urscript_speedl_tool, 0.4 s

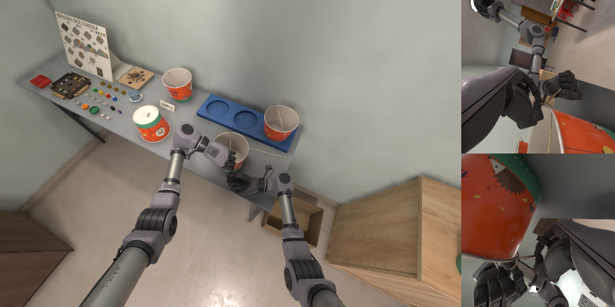R -12 682 262, -78 -61 15, -62 78 0, 0, tips 14 41 108, 21 49 109, 5 45 65, -12 42 57, -28 40 52. L 8 651 299, 63 76 15, -57 32 76, 0, tips 15 -41 108, 21 -49 109, 5 -44 67, -12 -41 59, -27 -39 53. Base. Head 0 62. Camera 1596, 0 88 47, 100 0 0

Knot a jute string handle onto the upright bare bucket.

speedl(in_tool([0.000, -0.002, 0.027, 0.27, -0.10, -0.13]), a=5) # right
rq_move(255) # right
set_thumb([0.000, 0.000, 0.000]) # right
set_index([0.000, 0.000, 0.000]) # right
set_middle([0.000, 0.000, 0.000]) # right
set_ring([0.000, 0.000, 0.000]) # right
set_little([0.000, 0.000, 0.000]) # right
speedl(in_tool([0.001, -0.001, -0.003, 0.33, 0.08, -0.13]), a=5) # left
rq_move(255) # left
set_thumb([0.000, 0.000, 0.000]) # left
set_index([0.000, 0.000, 0.000]) # left
set_middle([0.000, 0.000, 0.000]) # left
set_ring([0.000, 0.000, 0.000]) # left
set_little([0.000, 0.000, 0.000]) # left
set_base([0.000, 0.000, 0.000])
set_head([0.00, 0.00])
